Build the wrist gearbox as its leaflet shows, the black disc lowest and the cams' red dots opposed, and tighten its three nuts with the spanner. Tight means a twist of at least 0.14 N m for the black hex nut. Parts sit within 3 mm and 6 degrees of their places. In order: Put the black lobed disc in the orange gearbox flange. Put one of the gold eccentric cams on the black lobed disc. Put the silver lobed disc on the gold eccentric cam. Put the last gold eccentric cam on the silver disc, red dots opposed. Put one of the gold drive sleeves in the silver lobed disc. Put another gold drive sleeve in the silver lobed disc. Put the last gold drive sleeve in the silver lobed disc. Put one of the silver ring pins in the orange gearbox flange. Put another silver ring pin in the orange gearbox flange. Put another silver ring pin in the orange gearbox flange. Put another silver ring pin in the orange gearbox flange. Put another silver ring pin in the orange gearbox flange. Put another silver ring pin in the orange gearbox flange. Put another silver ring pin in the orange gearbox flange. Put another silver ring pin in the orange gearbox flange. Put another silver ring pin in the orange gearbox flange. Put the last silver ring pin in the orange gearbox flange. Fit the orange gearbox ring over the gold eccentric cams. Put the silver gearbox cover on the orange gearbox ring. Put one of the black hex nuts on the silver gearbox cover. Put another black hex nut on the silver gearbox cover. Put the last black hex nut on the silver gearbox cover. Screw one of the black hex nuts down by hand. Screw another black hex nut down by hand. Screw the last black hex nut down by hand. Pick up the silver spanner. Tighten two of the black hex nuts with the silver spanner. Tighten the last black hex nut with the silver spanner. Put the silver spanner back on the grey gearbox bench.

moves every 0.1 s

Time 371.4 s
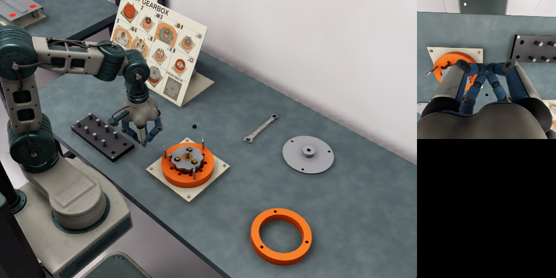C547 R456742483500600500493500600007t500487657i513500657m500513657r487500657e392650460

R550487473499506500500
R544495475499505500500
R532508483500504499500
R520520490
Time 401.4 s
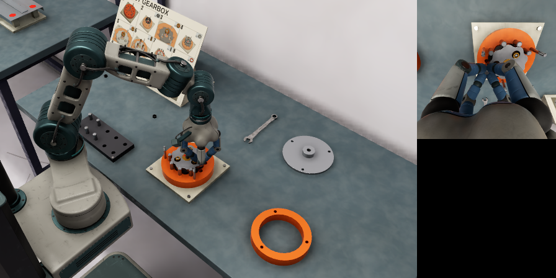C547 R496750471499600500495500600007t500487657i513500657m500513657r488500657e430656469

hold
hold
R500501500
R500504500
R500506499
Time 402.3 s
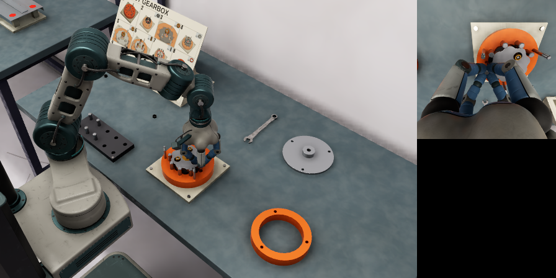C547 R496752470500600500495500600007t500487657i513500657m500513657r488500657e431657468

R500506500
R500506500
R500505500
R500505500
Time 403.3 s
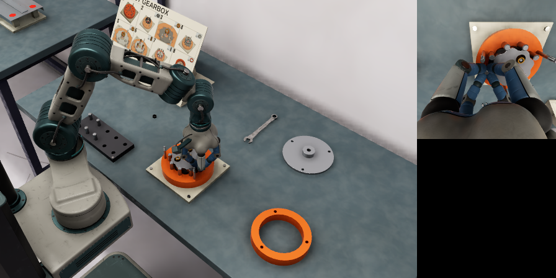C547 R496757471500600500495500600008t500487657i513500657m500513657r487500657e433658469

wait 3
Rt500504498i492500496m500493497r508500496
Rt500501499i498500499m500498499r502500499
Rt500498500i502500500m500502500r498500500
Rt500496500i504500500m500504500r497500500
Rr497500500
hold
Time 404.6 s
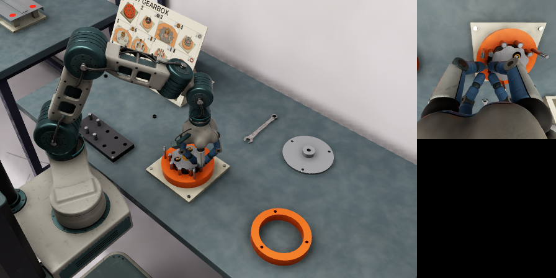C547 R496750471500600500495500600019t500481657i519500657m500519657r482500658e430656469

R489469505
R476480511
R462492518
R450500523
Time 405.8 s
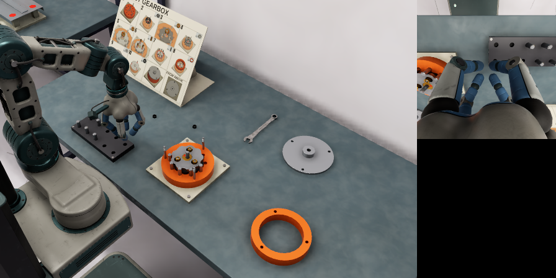C547 R434751499500600500495500600024t500479657i521500657m500521657r479500658e387649460

R443512526
R447511524
R454510521
R466508516
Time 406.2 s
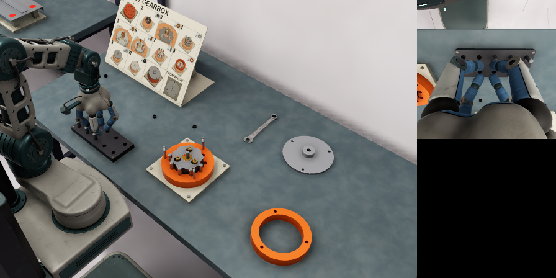C547 R413755509500600499495501600024t500479657i521500657m500521657r479500658e383649457

R479505510
R491502505
hold
hold
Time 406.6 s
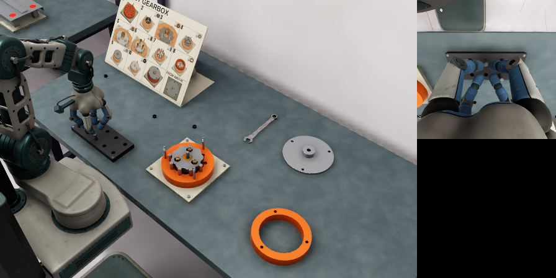C547 R409756511500600500495500600024t500479657i521500657m500521657r479500658e383649458

hold
R500505498
R499510497
R499513497
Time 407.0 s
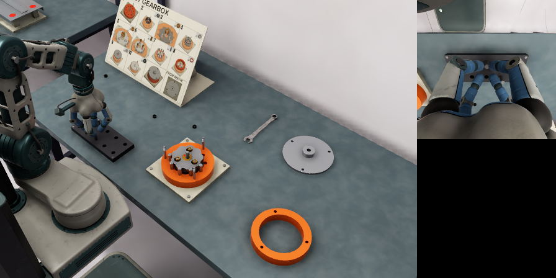C547 R409759510500600500495500600024t500479657i521500657m500521657r479500658e384649459

R499513498
R500513499
R500511500t500504500i495500500m500495500r506500500
R500506500
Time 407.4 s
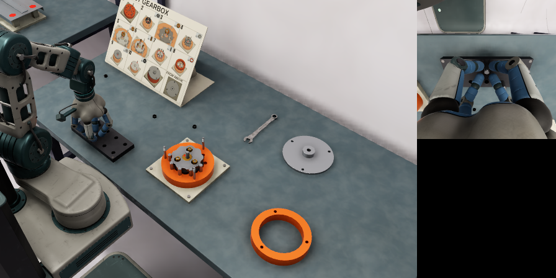C547 R409764510500600500495500600020t500481657i519500658m500519657r481500658e385650462

R500502500t500504500i495500500
Rt500504500i495500500m500495500r506500500
Rt500504500i495500500m500495500r506500500
Rt500504500i495500500m500495500r506500500
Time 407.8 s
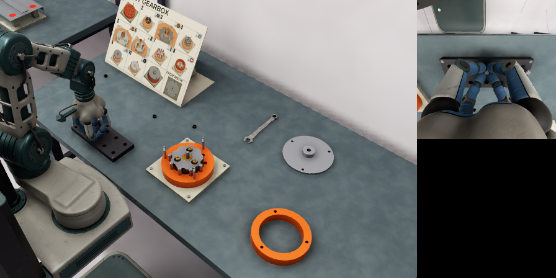C547 R409764510500600500495500600010t500485657i515500658m500515658r486500658e385650463

Rt500504501i500500499m500500499r501500500
Rt500501499i495500498m500496498r505500497
Rt500504497i490500495m500491495r510500494
Rt500506495i486500493m500486493r515500492
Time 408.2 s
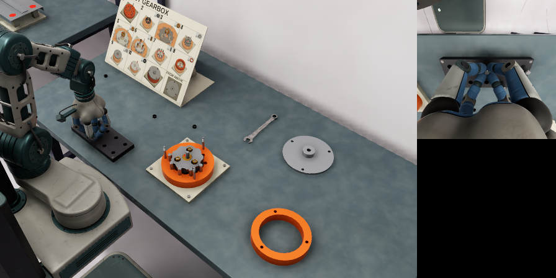C547 R409764510500600500495500600009t500487657i514500658m500514657r487500658e385650463

Rt500507496
hold
Rt500506497r513500493
hold
R500498500
R500490500
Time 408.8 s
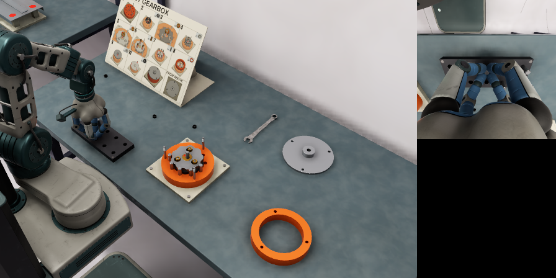C547 R408764510500600500495500600008t500487656i514500658m500513657r488500658e385650462

R501481499
R505475498
R511473496
R526478492500501500500
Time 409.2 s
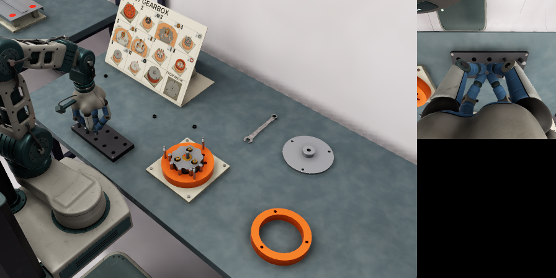C547 R412753509500600501495499600008t500487656i514500658m500513657r488500658e382649456

R540484487
R551487483
R556486481499501500500
R559484480
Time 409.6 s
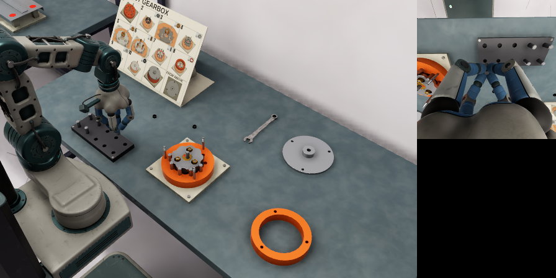C547 R434747501500600500497500600008t500487656i514500658m500513657r488500658e385649458

R559484480e521501513
R559485480500501499500
R558486479
R560488481500502499500
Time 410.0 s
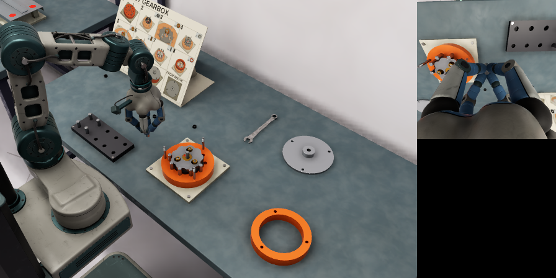C547 R459741493500600501498499600008t500487656i514500658m500513657r488500658e395649464

R561492481
R560497479
R560501479499501500500
R558504480
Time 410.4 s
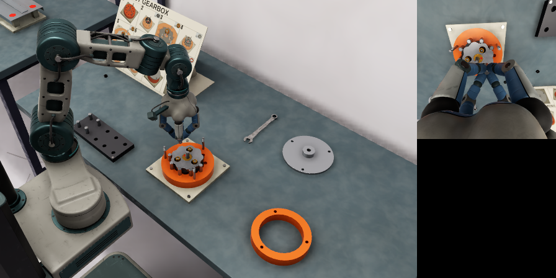C547 R484740484499600500499500600008t500487656i514500658m500513657r488500658e415651470

R553506482500501499500
R540511486
R527518491
R513521496
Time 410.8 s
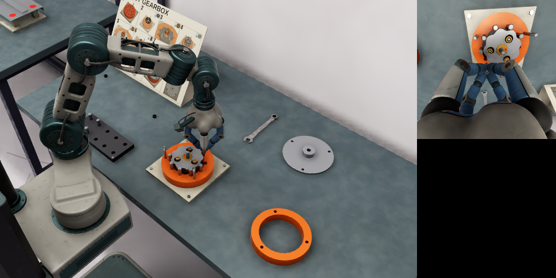C547 R499745478499600500500500600008t500487656i514500658m500513657r488500658e431655471

R504520499
R499512500
hold
hold
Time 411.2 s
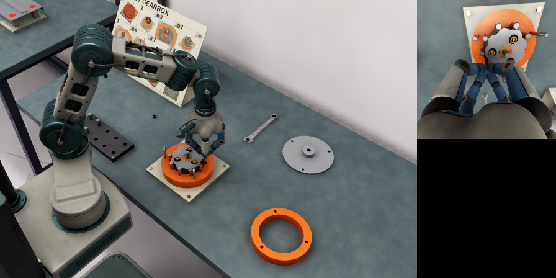C547 R500750478500600500500500600008t500487656i514500658m500513657r488500658e434656472

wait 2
R500501500
R501504500i486501493r513501493e500505499
R501505501
R500506501
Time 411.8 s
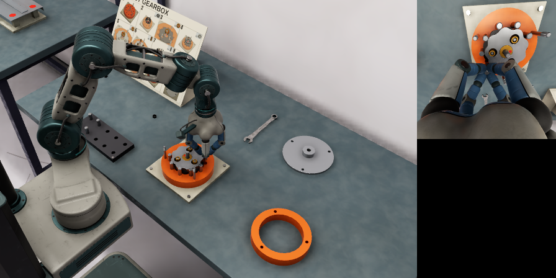C547 R500751478500600500500500600008t500487656i513500658m500513657r488500658e434658471

R500505500
R500506500
R500506500
R500506500
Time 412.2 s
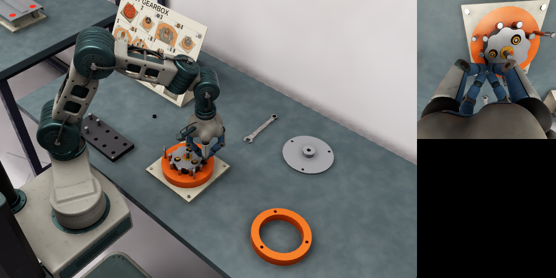C547 R500753478500600500500500600008t500487656i513500658m500513657r488500658e435658472

R500505500
R499505500
R499506500
R500506500
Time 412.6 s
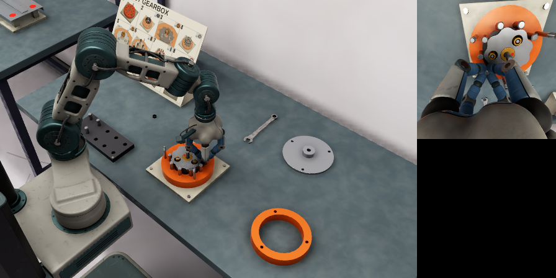C547 R500756478500600500500500600008t500487656i513500658m500513657r488500658e435659472

hold
R500501500
R500500500
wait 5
Rt500502499i493501497m500494497r507501497
Rt500501500i499500500m500500499r499500500
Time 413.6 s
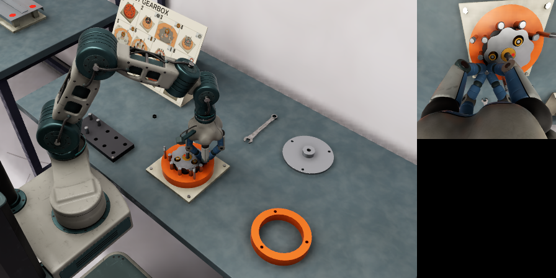C547 R500756478500600500500500600008t500487656i513500658m500513657r488500658e436659472

Rt500498500i502500500m500502500r498500500
Rt500497500i504500500m500503500r497500500
hold
hold
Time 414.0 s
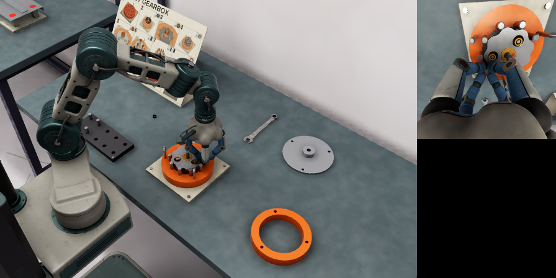C547 R500756478500600500500500600013t500485657i516500658m500516657r485500658e436659472

Rt500500499
Rt500501500
R500494500
R500484500
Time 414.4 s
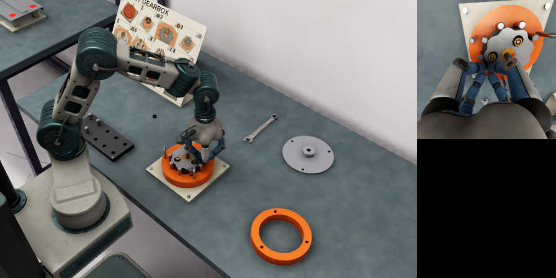C547 R500756478500600500500500600014t500484657i517500658m500517657r484500658e435659472

R494477503t500495500i505500500m500504500r494500499
R484476509500499500500i504500500
R470481516500497500500t500495501m500504500
R457489523500496500500r498500500
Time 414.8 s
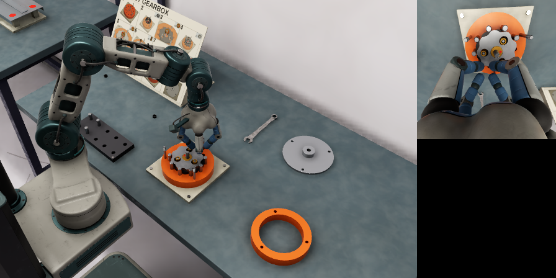C547 R493747482501600500498500600022t500480657i521500658m500520657r479500657e426655472

R447495528500495501500
R444497530500494501500
R444500530500494501500
R443505530500494501500
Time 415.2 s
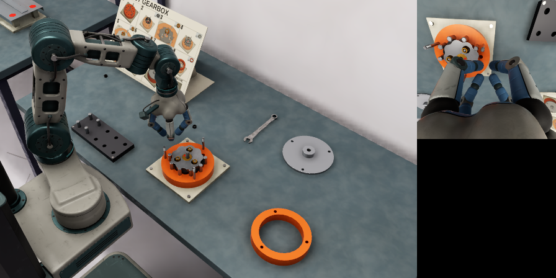C547 R470745495500600500490500600024t500479658i521500658m500521657r478500658e408651470

R443509531500494501500
R444510531500495500500
R444510530500495500500
R444511529500494501500
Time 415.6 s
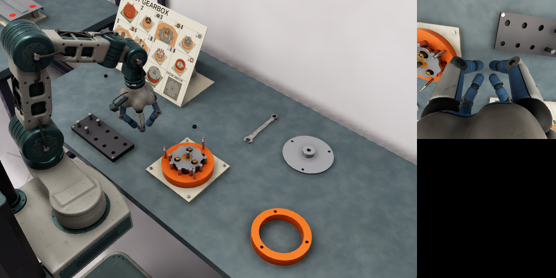C547 R446749508501600500483500598024t500479658i521500658m500521657r478500658e396650467

R444511530500494501500
R444510530501494501500
R446509529501495500500
R450509527500495500500e487506506
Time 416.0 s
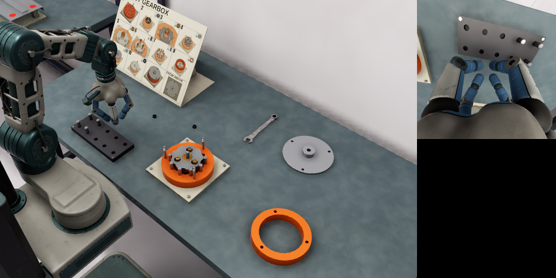C547 R425753519500600500475500597024t500479658i521500658m500521657r478500658e390651468

R459508523500496501500
R470506515501497501500
R484503509
R494501504
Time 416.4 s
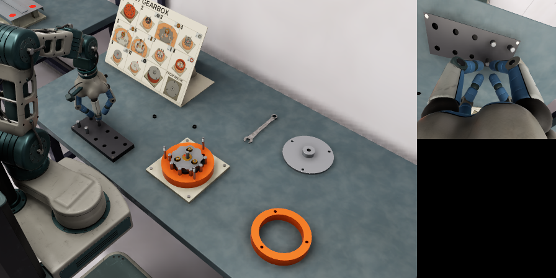C547 R410756527500600500470500595024t500479658i521500658m500521657r478500658e387653471

hold
hold
R501499499500499500500
hold
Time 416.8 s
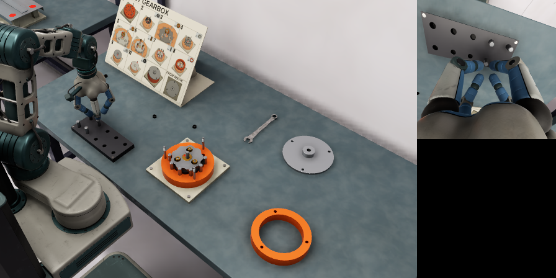C547 R409756528500600500470500595024t500479658i521500658m500521657r478500658e387653471

R500500500
R500501500
R500506499
R500511497
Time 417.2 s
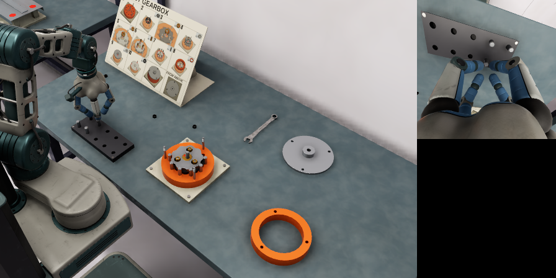C547 R409757528500600500469500595024t500479658i521500658m500521657r478500658e387653471

R500513497
R500513498
R500512499
R500511499t500505500i494500500m500495500r505500500
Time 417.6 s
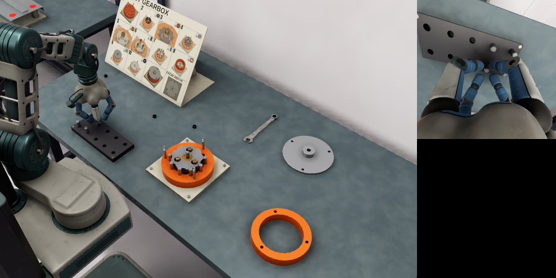C547 R409763527500600500469500595024t500479658i521500658m500521657r478500658e388654473

hold
R500502499t500506500m500495500r505500500
R500500500t500506500i494500500m500495500r505500500
Rt500506500i494500500m500495500r505500500
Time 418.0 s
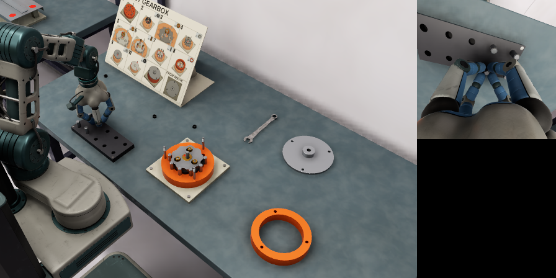C547 R409764527500600500469500595014t500484658i516500658m500517657r483500658e388654474

Rt500506500i494500500m500495500r505500500
Rt500502499i498500499m500498499r502500499
Rt500504497i493500496m500494496r506500496
Rt500507495i488500493m500489494r511500494
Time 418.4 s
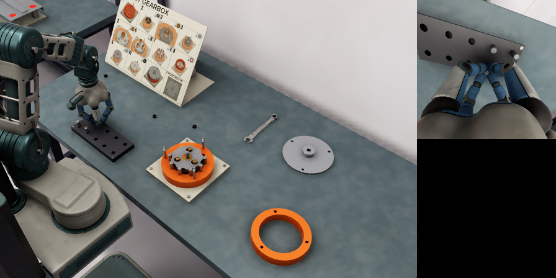C547 R409764527500600500469500595009t500487658i513500658m500515658r486500658e388654474

Rt500509495i486500492m500487493r513500493
Rr512500494
hold
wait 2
R500498500
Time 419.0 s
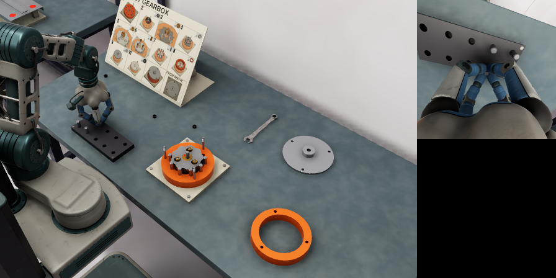C547 R409764527500600500469500595007t500488657i512500658m500514657r486500657e388654474

R500491500
R501482500
R504475498
R509474496500499500500
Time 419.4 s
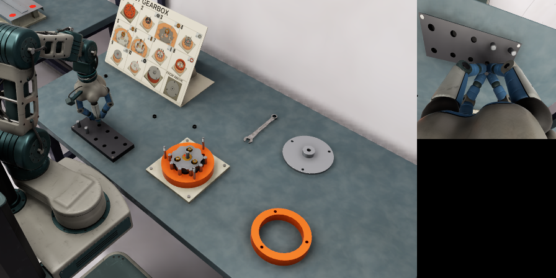C547 R409758526500600500469500595007t500488657i512500658m500514657r486500657e387652470

R522481490500497500500
R535488485499495501500
R546491480499493501500
R552490477500492500500
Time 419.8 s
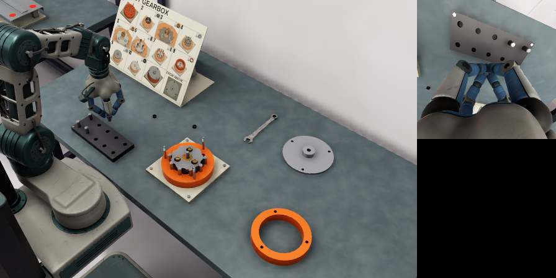C547 R423751521500600500463500593007t500488657i512500658m500514657r486500657e390651467

R555490475500492500500
R556490476500492500500
R556490476499492499500
R555490476499492499500
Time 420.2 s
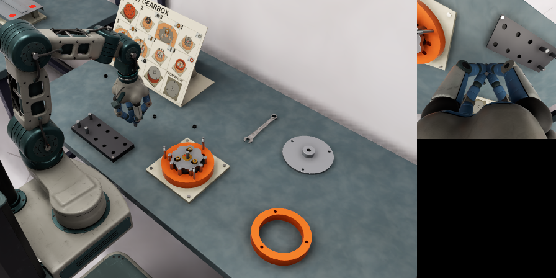C547 R446747510499600500452499588007t500488657i512500658m500514657r486500657e397650468

R555490476500491499500
R556491476500491500500e528505507
R556490475500492500500
R554490475500492499500
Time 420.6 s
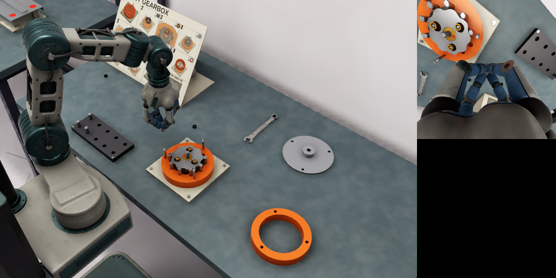C547 R469743500499600501441499581007t500488657i512500658m500514657r486500657e409652471

R555491476499492499500
R553492477499492499500
R546494480500493499500
R537499484500495499500
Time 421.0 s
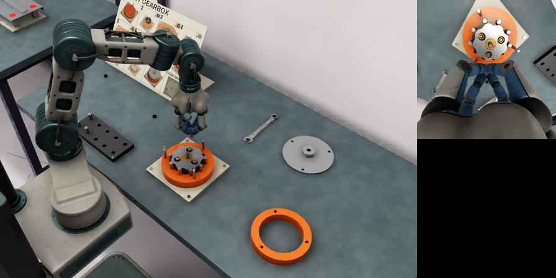C547 R491739490500600500432500574007t500488657i512500658m500514657r486500657e424654473

R523511490500497500500
R512522495500498500500
R504525498
R501521499
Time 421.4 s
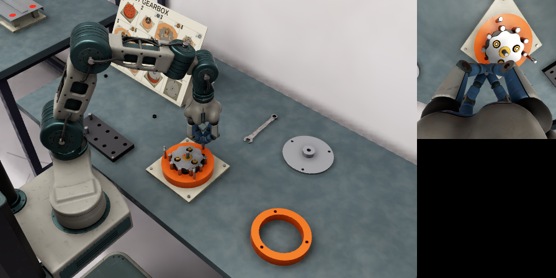C547 R498747487499600500430499571007t500488657i512500658m500514657r486500657e432656474

R500512500
hold
hold
hold
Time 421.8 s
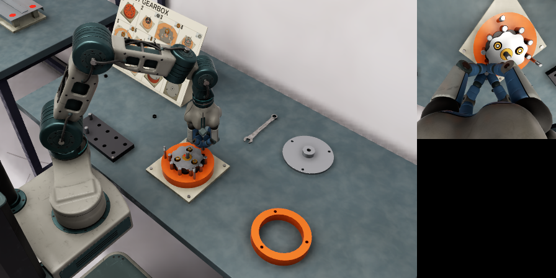C547 R498750487500600500430500571007t500488657i512500658m500514657r486500657e433657474

R500501500
R500504500
R500505499
R500505499500500499500
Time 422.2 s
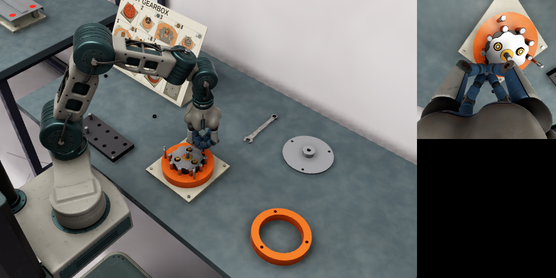C547 R498751487500600500430500571007t500488657i512500658m500514657r486500657e433657474

R500505500
R500506500
R500506500e500506499
R500506500e500506499
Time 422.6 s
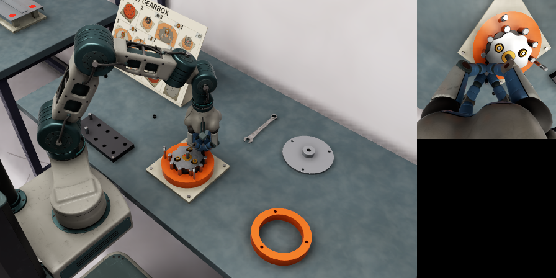C547 R498754487500600500430500571007t500488657i512500658m500514657r486500657e433658474

R499505500e501503500
R501505500e503500501
R500506500
R499505500
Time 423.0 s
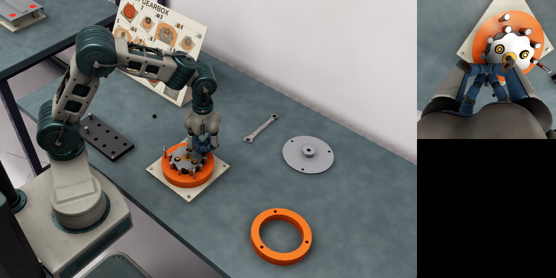C547 R498756487500600500430500571007t500488657i512500658m500514657r486500657e434659474

R499503500
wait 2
Rt500505498i491500496m500491496r508500496
Rt500501499i497500499m500497499r502500499
Rt500499500i501500500m500501500r499500500
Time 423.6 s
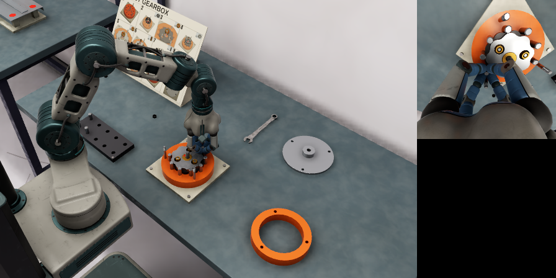C547 R498756487501600500430500571009t500487658i512500658m500514658r486500658e434659474

Rt500497500i504500500m500503500r497500500
Rt500496500i505500500m500504500r496500500
Ri504500500
Rm500504500r499500500
